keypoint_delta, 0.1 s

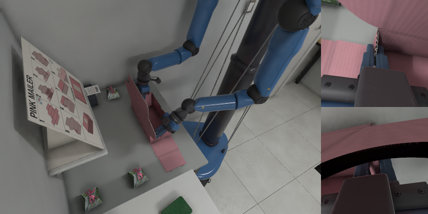R -50 816 780, -8 100 -6, -44 2 90, 23. L 42 820 538, -67 65 -35, -46 0 89, 7. Base. Camera 875, 6 75 66, 100 -8 0

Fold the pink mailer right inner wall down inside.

R508518505463496498472494480 L499504500505501495499500507 B500500500
